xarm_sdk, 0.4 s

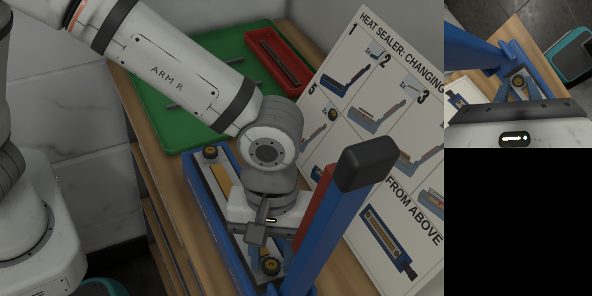R 399 -359 92, -1 -14 -99, -79 61 -7, 34. Base. Camera 157 -687 717, 32 63 -70, 89 -46 -1
arm.set_servo_cartesian([398.9, -358.5, 91.7, -175.8, -6.7, -128.1])
arm.set_gripper_position(265)
base.move(0.0, 0.0, 0.0)

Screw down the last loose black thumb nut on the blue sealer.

arm.set_servo_cartesian([398.7, -358.3, 91.7, -175.7, -6.7, -129.4])
arm.set_gripper_position(173)
base.move(0.1, 0.0, 0.0)
